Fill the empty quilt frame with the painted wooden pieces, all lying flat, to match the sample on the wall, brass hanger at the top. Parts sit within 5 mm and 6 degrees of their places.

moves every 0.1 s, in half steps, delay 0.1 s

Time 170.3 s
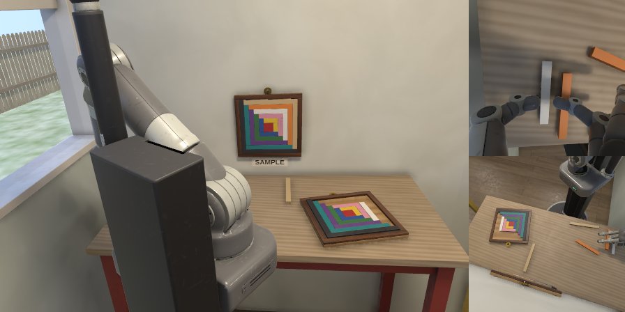C524 R399673520511599513599491488021t500476658i530624657m500521661r470623658e424532453

hold
hold
R503516499
R503532499
R502530501
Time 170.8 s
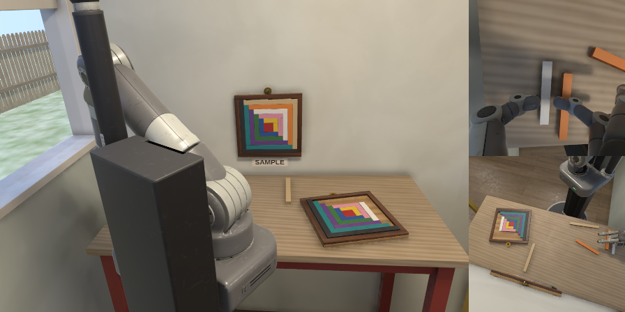C524 R399675520510599513599491488021t500476658i530624657m500521661r470623658e424533453

R500518500499500502500
R501508498
hold
hold
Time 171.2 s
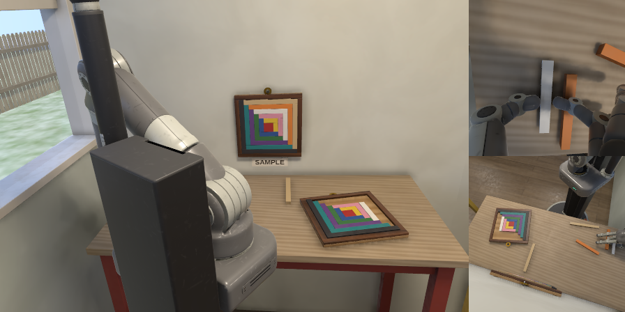C524 R399679520510599512599492488021t500476658i530624657m500521661r470623658e423535455

R500500500t500504500m500495499r500501499
Rt500505500m500494499
Rt500505500
Rt500504500m500495500r500502498
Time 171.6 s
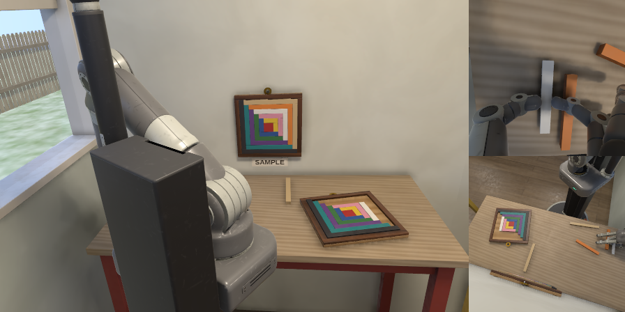C524 R399680520510599512599492488014t500480658i530624657m500517660r470623659e423535455

Rt500499499m500498499r500502498
Rt500500499i500494505m500496498r500499501
R500500500i500493506r500496503
R500492500t500503499i500492506m500496498r500495504
R500484500i500492506r500495504
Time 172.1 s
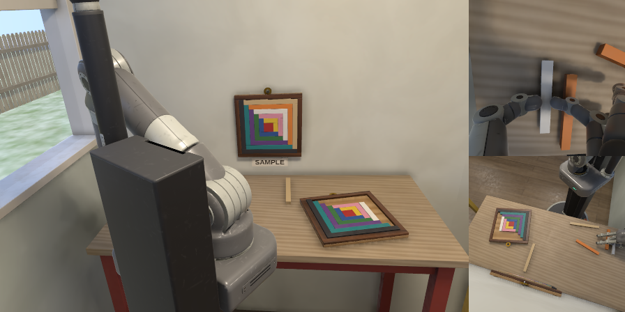C524 R399679520510599512599492488012t500480658i530619662m500515660r470619662e423535455

R502476501i500492506r500493505
R503470499i500492505
R503468499i500494504
R510470500500496500500i500496503r500496503
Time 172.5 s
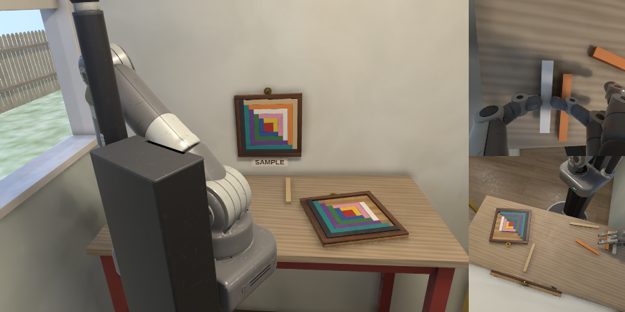C524 R399674520509599513599492488012t500480658i530609669m500515660r470612667e425532454

R530472501498490499500i500497502r500495503
R555472504500482500500
R585480507500474500500i500499500m500496499r500498501
R605490506500470500500r500498501
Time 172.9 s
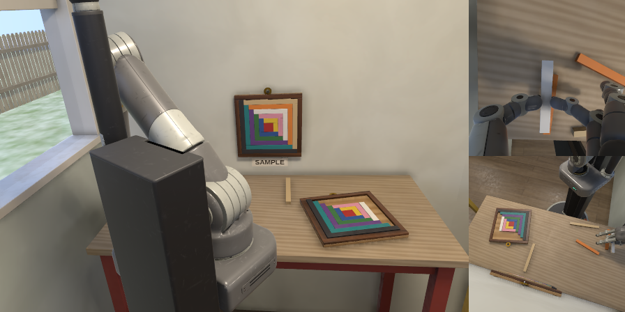C524 R408668520508599514600492498012t500480658i530605671m500515660r470607670e431526452

R618496508500470500500
R621498507500470500500
R621498507498470499500
R616500506497470501500
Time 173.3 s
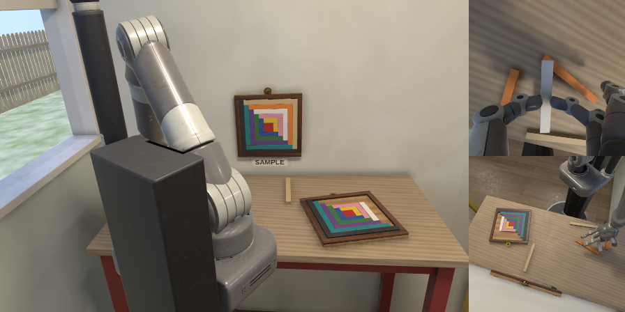C524 R434667522505599515597492522012t500480658i530606671m500515661r470605671e447519456

R615500508499470502500e576484520
R617500509500470500500e564488512
R614498507500472500500e560492512
R611498508500472500500e558494510
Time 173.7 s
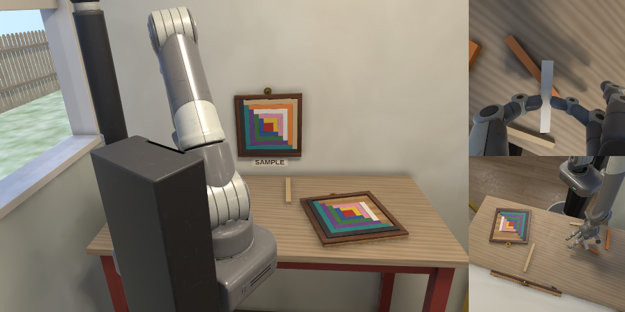C524 R459667523501599515590493544012t500480658i530606671m500515661r470605671e464515460

R613500509500472500500e557498512
R611500508498470499500e556500514
R611500508498470499500e553502514
R611500508500472500500e558506515
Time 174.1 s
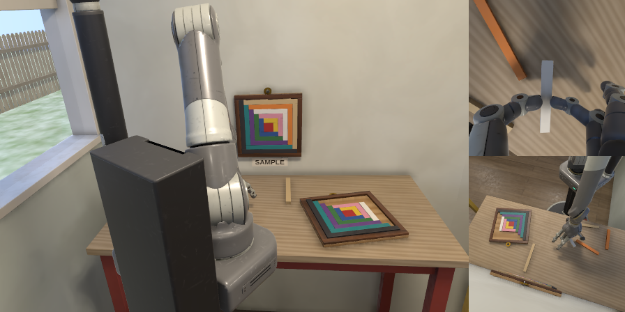C524 R484667525497599515578493562012t500480658i530606671m500515661r470605671e477514463

R613500509500472500500e569508513
R618500508500468500500e577510511
R621500507500468500500e578514509
R620500509500468500500e578518509
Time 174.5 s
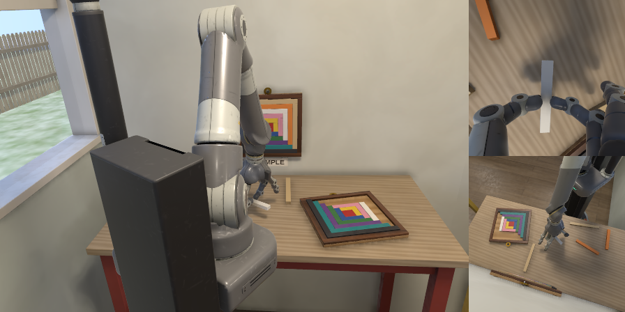C524 R509667526493599514562493578012t500480658i530606671m500515661r470605671e492516465

R620500509500468500500e575522510
R623498508500468500500
R623500508500470500500
R623500508500470500500
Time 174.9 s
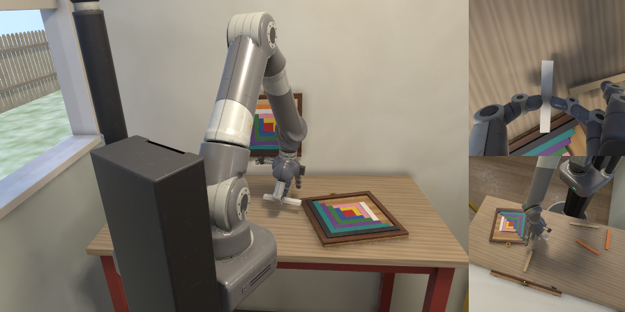C524 R536667528490599511541494591012t500480658i530606671m500515661r470605671e509520467

R621500510498468499500
R621500510498468499500
R621500510501470498500
R620502509501470498500
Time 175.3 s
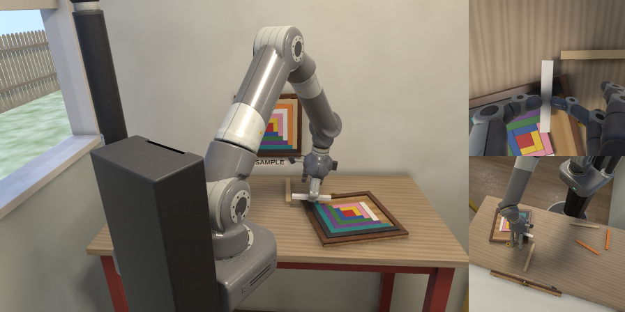C524 R563667529487599507517495598012t500480658i530606671m500515661r470605671e525529469

R609506506500470500500
R592512507500472500500
R573512506501478498500
R548508504501486498500
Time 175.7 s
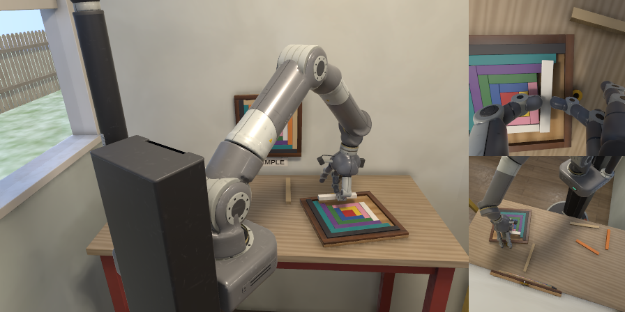C524 R587669530486599504493495600012t500480658i530606671m500515661r470605671e541542470

R526506501501492498500
R509502501
R502500501
hold
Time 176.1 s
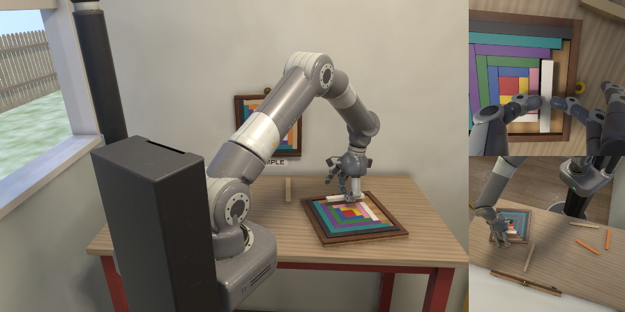C524 R590670531486599504490494599012t500480658i530606671m500515661r470605671e543545470

hold
R500510500t500502499m500495497
R498520499
R498522499
R499518497498500499500
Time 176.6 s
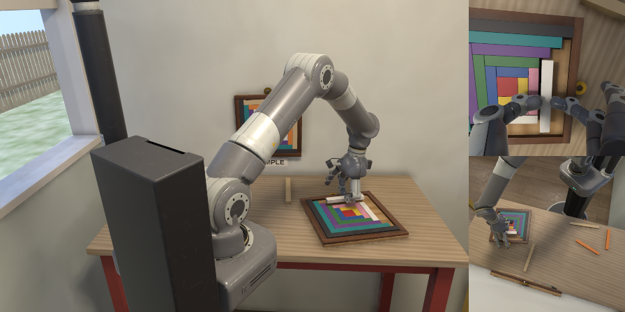C524 R590672531486599504490494599012t500480658i530606671m500515660r470605671e543546471

R496512492
R492506490
R496500492
hold
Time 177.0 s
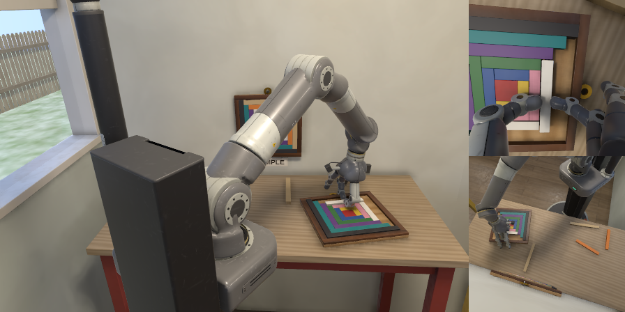C524 R589675529486599503490495599012t500480658i530606671m500515660r470605671e543546471

hold
Rt500502499m500497498
Rt500501500m500499500
Rt500499500m500501500
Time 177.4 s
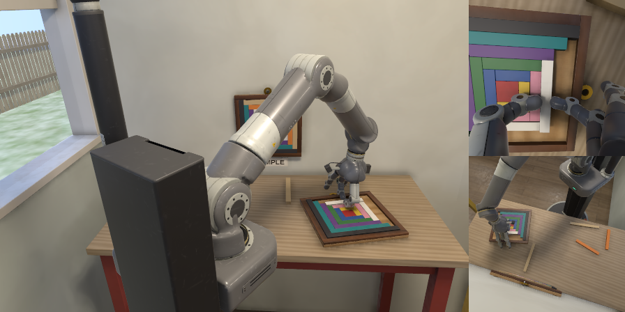C524 R589675529487599503490495599012t500480658i530606671m500515660r470605671e543546471

Rt500497500m500502500
Rt500496500m500504500
Ri500505497m500505500r500505497
Ri500512492r500512492
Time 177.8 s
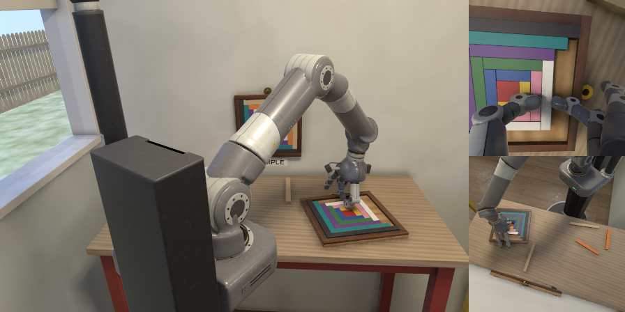C524 R589675529487599503490495599016t500478658i530606671m500517660r470605671e543546471

Ri500514491r500515490
R500498500i500512491r500512491
R500488500i500507494r500507494
R498476499i500504496r500504496
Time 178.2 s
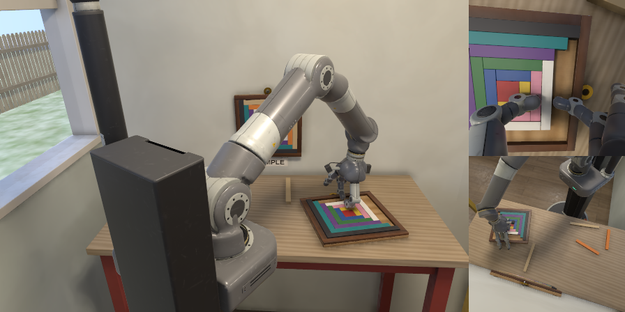C524 R589674529487599503490495599021t500477658i530620661m500521660r470620661e543546471

R487470498500496500500i500503497
R469472496502492501500r500502498
R444480493502486501500
R420488489502480501500
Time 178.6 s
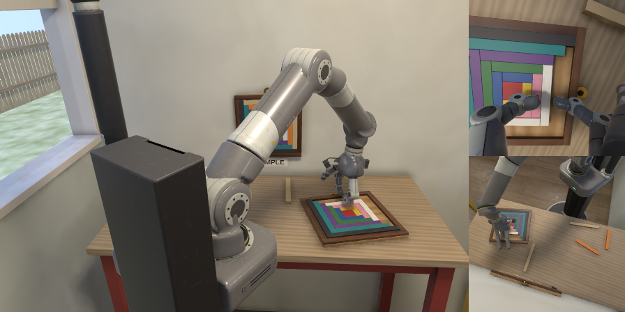C524 R586669529486599504487494599022t500476658i530624657m500521660r470624657e541541469

R399494489500476500500
R385498487500476500500
R381500487501476503500e450460495
R382500485501476503500
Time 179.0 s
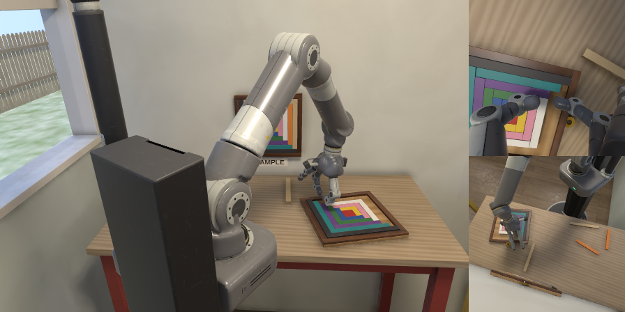C524 R565667526486599503470493595022t500476658i530624657m500521660r470624657e532532466

R384500486502474501500
R381500487502474501500
R381498487501476503500
R382500488501476503500
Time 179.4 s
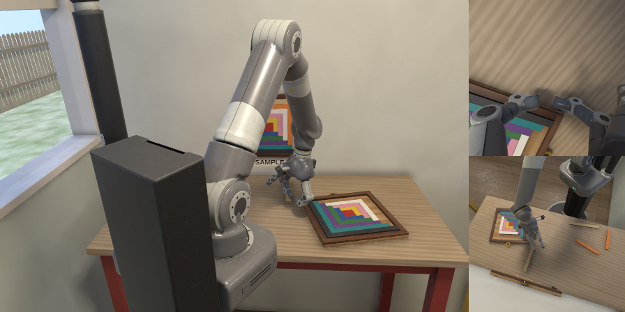C524 R539667524485599501453492588022t500476658i530624657m500521660r470624657e522524465

R384500486501474503500
R381500487501474503500
R381498487501476503500
R381500487501476503500
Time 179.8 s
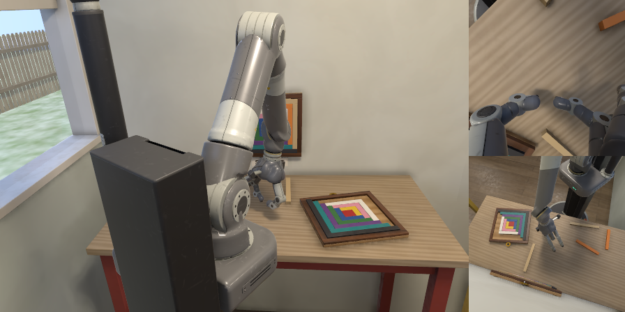C524 R509667521484599499435490575022t500476658i530624657m500521660r470624657e510519464

R381500487502476501500
R384500486502476501500
R382500485501474503500
R382500485501474503500
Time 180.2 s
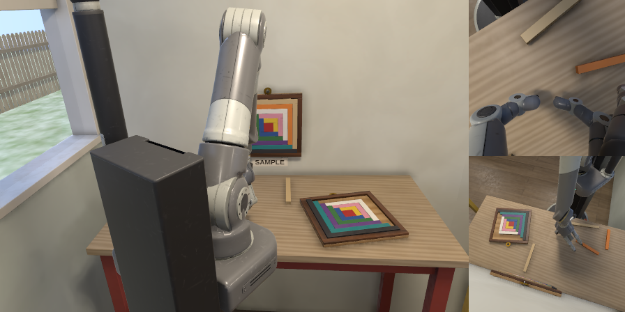C524 R483667518484599496422489562022t500476658i530624657m500521660r470624657e500517466

R384500486501476503500
R382498488501476503500
R382498488501476503500
R381500487501476503500
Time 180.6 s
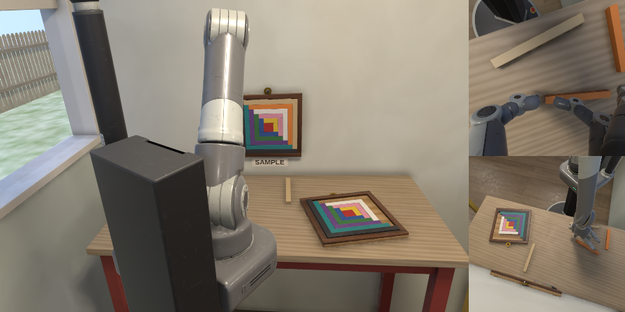C524 R460667516483598494413488548022t500476658i530624657m500521660r470624657e492518468

R382500485502474504500
R381500487502474504500e446514516
R384504486501476503500e442520518
R390512488501476503500e445526523
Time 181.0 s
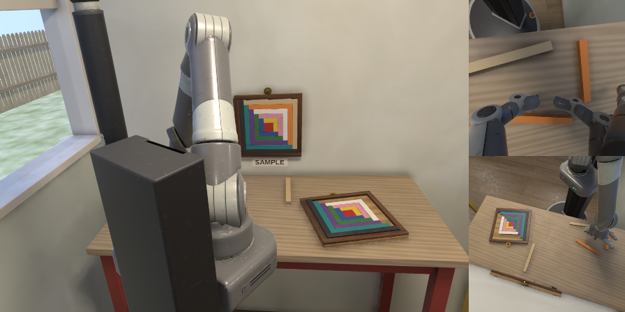C524 R434667513483598491406486530022t500476658i530624657m500521660r470624657e481520472

R407520490499478504500e453530526
R425524493499482504500e460530526
R450522495501488503500e472524520
R471516497502492501500e484514513
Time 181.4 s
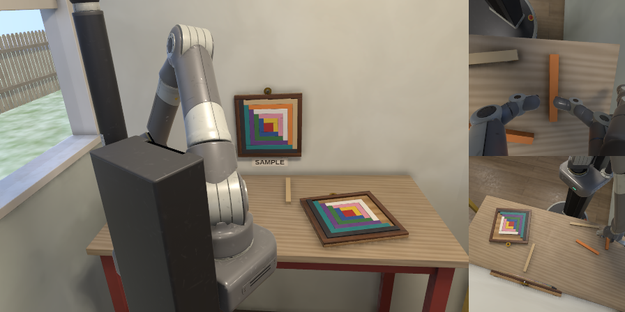C524 R413671511483598488402485514022t500476658i530624657m500521660r470624657e469526477

R488506497
hold
hold
R500500500
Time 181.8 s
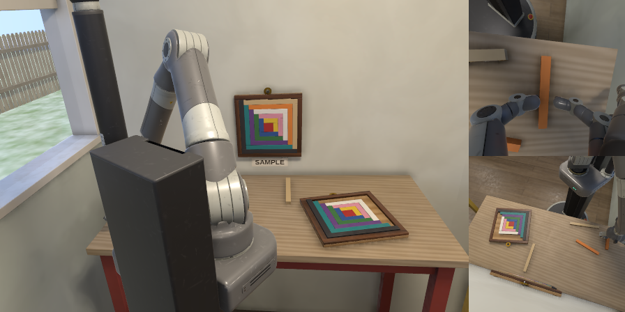C524 R409674511484598488402485511022t500476658i530624657m500521660r470624657e467528479

R500502500
R500516500
R500530500
R500530500499500502500
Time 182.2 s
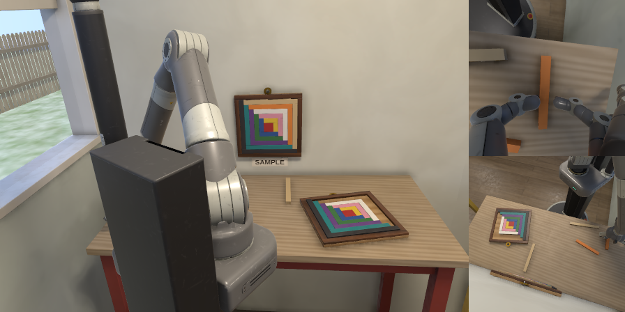C524 R409675511483598488402485511022t500476658i530624657m500521660r470624657e467529480

R501520498
R501508498
R501502498
hold
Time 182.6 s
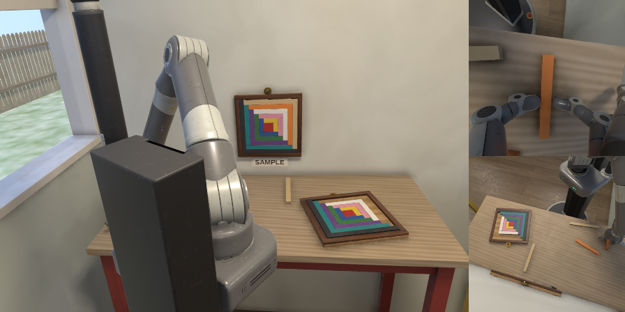C524 R409680510483598487402484511022t500476658i530624657m500521660r470624657e466532483

hold
hold
Rt500504500m500495500
Rt500505500
Rt500505500m500494500
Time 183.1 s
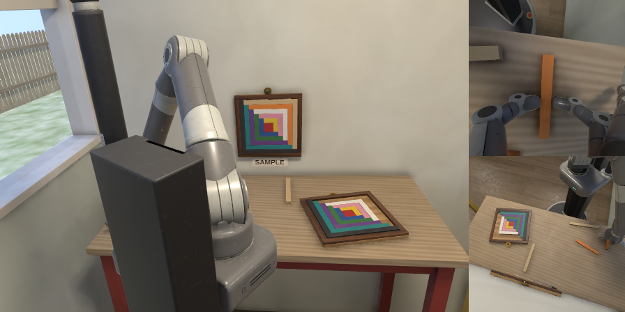C524 R409680510483598487402484511018t500478658i530624657m500519661r470624657e466532483

Rt500504500m500494500
Rt500499500m500498499
R500494500t500501498i500496503m500496497r500496503
R500486500i500494505r500494505
R500476500t500503498i500493505m500496498r500493505
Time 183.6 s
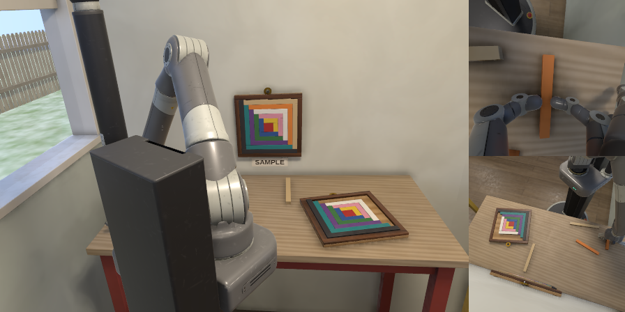C524 R409679511483598487402484511012t500480658i530623658m500516660r470623658e466532482

R501470498t500503499i500494505r500494505
R504468501i500494504r500494504
R510468500500498500500i500495504r500495504
R529468500i500495504r500495504
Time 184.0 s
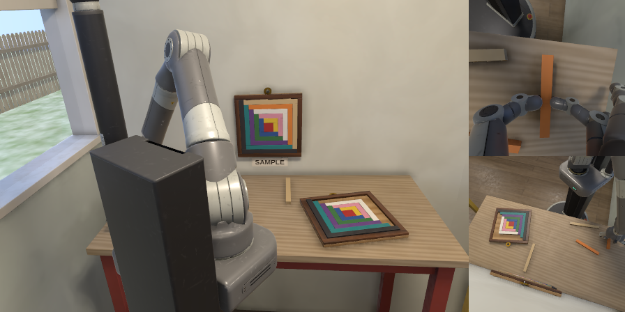C524 R409672511483598488402484511012t500480658i530614664m500515660r470614664e469527478

R555472501500498500500i500496503r500495503
R584480504500498500500i500494504r500494504
R604490503498496499500i500494504r500495504
R616496504498496499500
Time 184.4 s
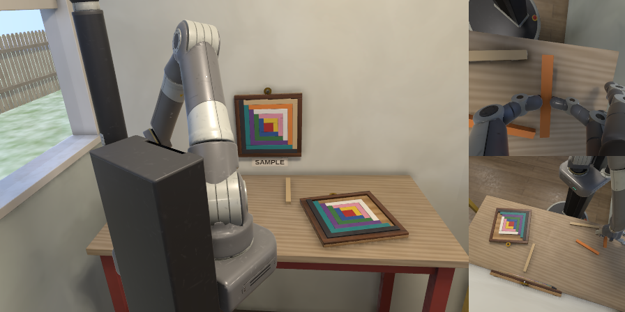C524 R420667511483598488402484509012t500480658i530610668m500515660r470609668e476523475

R619498506
R619500506500496500500
R620500504r500500499
R620500504498496499500e548494482
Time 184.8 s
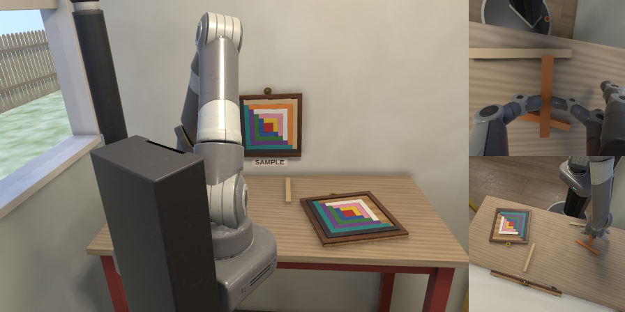C524 R450667512483598487402483505012t500480658i530605671m500515660r470606671e494519470

R620500504r500499500e546496483
R619500503499498497500
R622500505499496497500
R620500504
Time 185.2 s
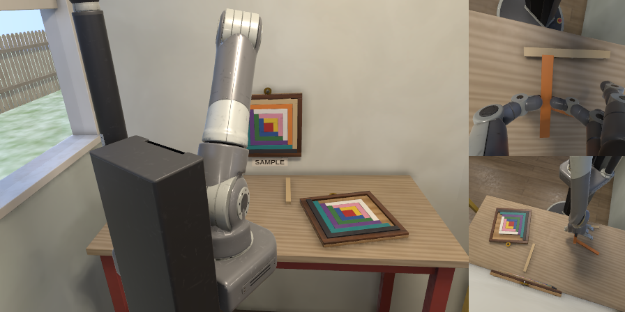C524 R473667512483598487401484504012t500480658i530605671m500515660r470605671e503519467

R620500504498496499500
R619500506
R620502504501498498500
R620500504501496498500
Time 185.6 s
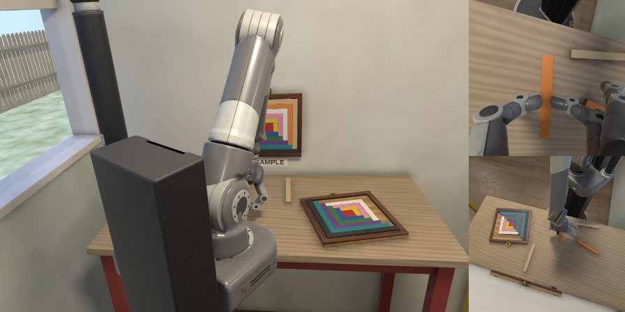C524 R503667513484598486401484501012t500480658i530605671m500515660r470605671e517521463

R620500504
R618500505498498499500
R620500504498496499500
R620500504499496497500
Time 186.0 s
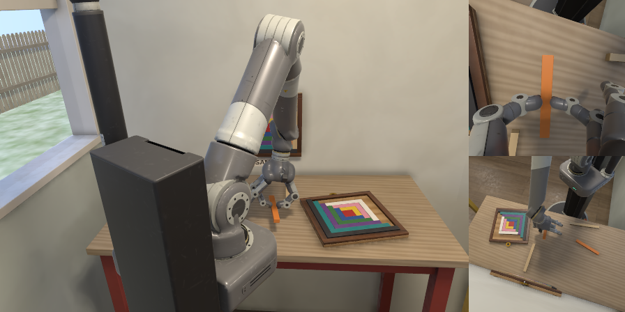C524 R530667514484598485401484498012t500480658i530605671m500515660r470605671e528525461

R620500504
R618500505501498498500
R620500504501496498500
R620500504501496498500
